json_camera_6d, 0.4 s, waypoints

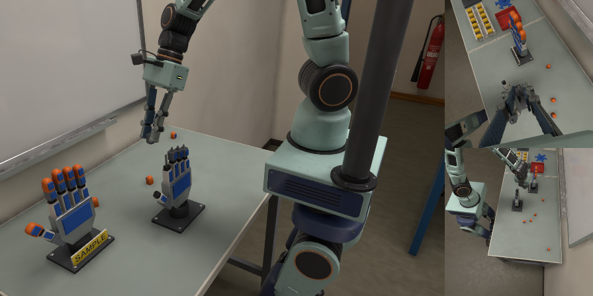R -182 -40 858, -28 95 17, -78 -32 54, 21. Base. Camera 644, 1 -88 -48
{"arm": {"position": [-0.182, -0.040, 0.858], "rotation": [-0.567, -0.022, -0.823, -0.776, -0.321, 0.543], "gripper": 0.021}, "base": [0.000, 0.000, 0.000]}

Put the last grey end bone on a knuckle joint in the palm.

{"arm": {"position": [-0.140, -0.020, 0.827], "rotation": [-0.435, 0.031, -0.900, -0.878, -0.237, 0.416], "gripper": 0.000}, "base": [0.000, 0.000, 0.000]}
